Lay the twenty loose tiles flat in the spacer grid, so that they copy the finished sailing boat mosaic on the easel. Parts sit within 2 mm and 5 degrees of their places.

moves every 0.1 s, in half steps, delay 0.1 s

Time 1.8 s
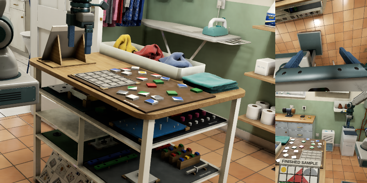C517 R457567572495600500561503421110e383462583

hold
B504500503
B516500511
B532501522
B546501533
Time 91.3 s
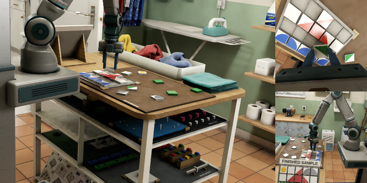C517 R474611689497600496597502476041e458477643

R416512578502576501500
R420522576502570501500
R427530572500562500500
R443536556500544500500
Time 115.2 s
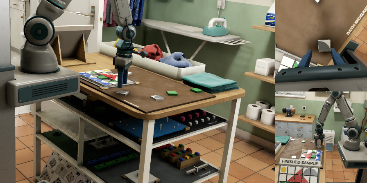C517 R496620646497600504475503403057e466479631

R501512496500500500500
hold
hold
hold
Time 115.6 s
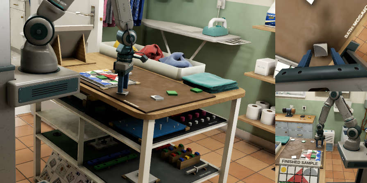C517 R496623644496600504475503403057e467480631

R501506503
R502514501
R502514501
R500510500
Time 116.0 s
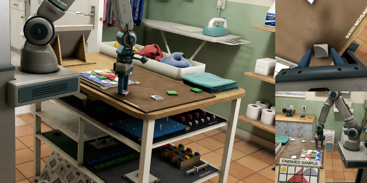C517 R496625645496600504475503403057e469482632

hold
hold
R500500500
hold
R500500500500500500480
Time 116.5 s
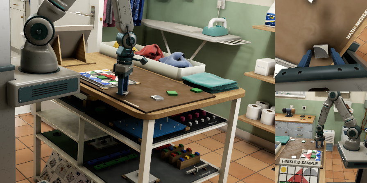C517 R496625645497600504475503403057e469482632

hold
hold
hold
R500498500
R499486504500496500495
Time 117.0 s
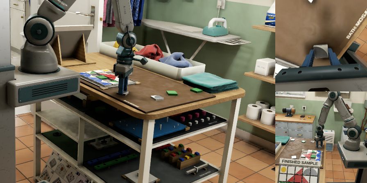C517 R496625645496600504475503403041e469482632

R501472513500490500500
R505456539500470500500
R511448570500448500500
R514454597500436500500
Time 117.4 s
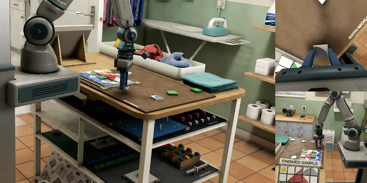C517 R497619650496600504489503401041e465479632

R515468609500432500500
R514484618500430500500e517518528
R511496619500428500500
R512512612500432500500
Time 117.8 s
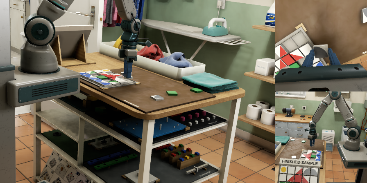C517 R500613672495600501537503407041e464479636

R512524597500440500500
R508532566500460500500
R505532535503482499500
R503520509503496499500
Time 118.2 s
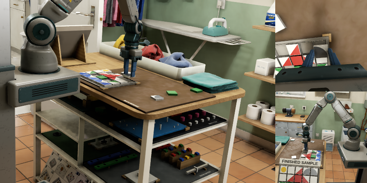C517 R502619689495600499568503426041e472488646

R502506501
hold
hold
R500512500
R498522499
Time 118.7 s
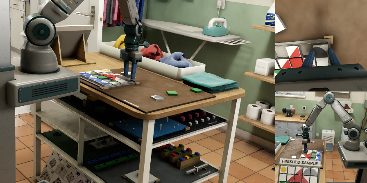C517 R502620689495600499568503426041e473489646

R497522501
R500514500
hold
hold
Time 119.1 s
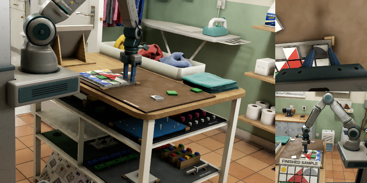C517 R502624689495600499568503426041e474491648

R500500500
hold
R500500500500500500516
hold
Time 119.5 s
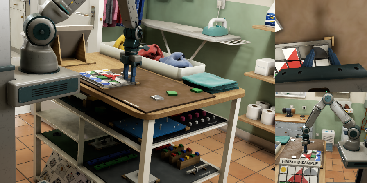C517 R502624689495600499568503426056e474491648

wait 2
R500498500
R504488498
R514474497
R543458493
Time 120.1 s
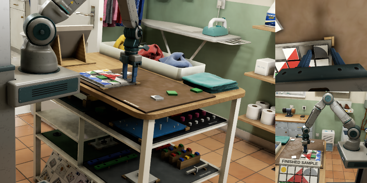C517 R502623689495600499568503426057e474491647

R576452488
R599458485
R610468483
R613478482
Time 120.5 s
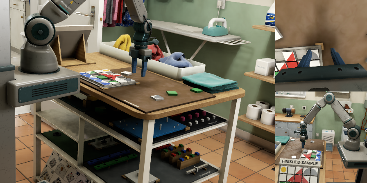C517 R515614687495600499568503426057e476490641

R614486481
R614494481498498499500e550554483
R617498480
R616504479
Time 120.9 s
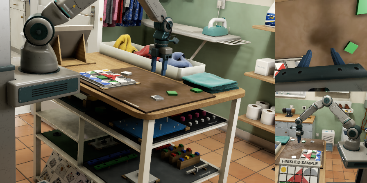C517 R541611683495600499568503427057e488502636

R616508479
R614514481
R614520481
R606530482
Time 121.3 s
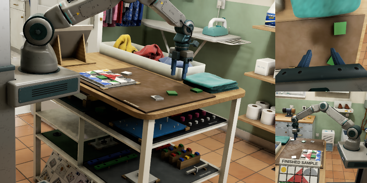C517 R562612679494600499568503427057e495515637

R592538485
R563540489
R535536495
R513522499
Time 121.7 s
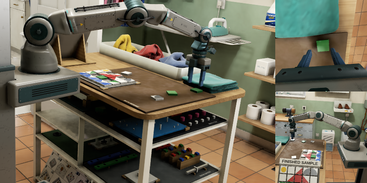C517 R580619676494600499568503427057e503539641

hold
hold
hold
hold
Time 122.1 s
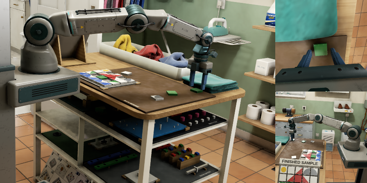C517 R582622676495600499568502427057e503543642

R501506503502498501500
R501514503
R501516503
R502512501
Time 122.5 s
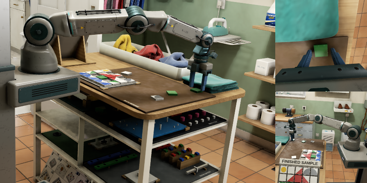C517 R582624676494600499569503428057e504545643

hold
hold
hold
R500500500500500500480
hold
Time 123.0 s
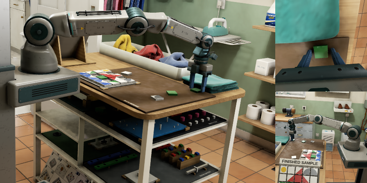C517 R582625676495600499569503428057e504546643

hold
hold
R497498501
R494488501500500500495
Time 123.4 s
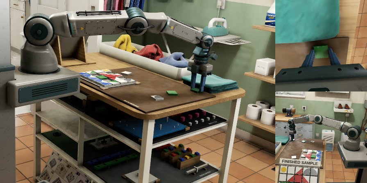C517 R582625676494600499569503428041e504546643

R486476503498498499500
R461462508498488499500
R431458513500476500500
R406458518502466501500
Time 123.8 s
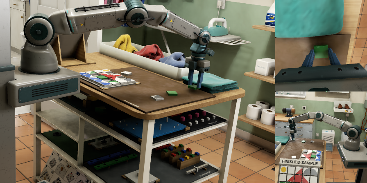C517 R577620677495600498573502431041e503537641

R396468519500460500500e464390468
R392474521499456502500
R389478522499456502500
R388482523501456503500
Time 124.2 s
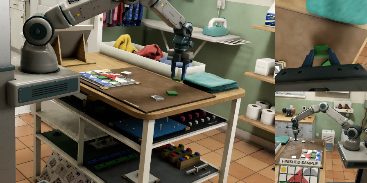C517 R553613682496600497591502458041e493510635

R388486523501458503500
R391490523499458502500
R389492524500458500500
R388494523500456500500
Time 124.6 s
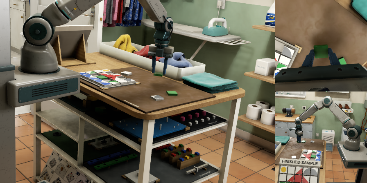C517 R531611686497600496599502487041e485497634

R389494522499456502500
R391496523499458502500e469468503
R389498524499458502500
R389502522500458500500
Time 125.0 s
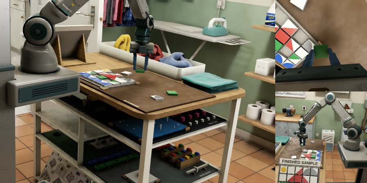C517 R509610691498600495599502517041e477490635

R389504522502456501500
R388504523501456503500
R391506523499458502500
R391512523500458500500
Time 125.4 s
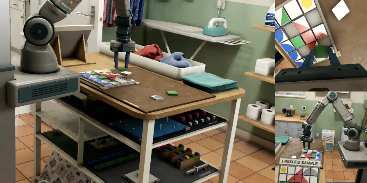C517 R489611695499600495590503543041e472486638

R391518523500458500500
R398526518500466500500
R411532517499476502500
R442532511499488502500
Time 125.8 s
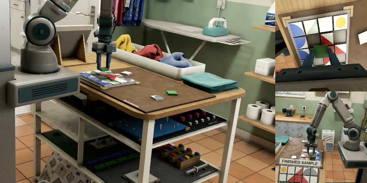C517 R466616699501600495575503566041e466484648

R469528506e504514527
R489516502
R497506501
hold
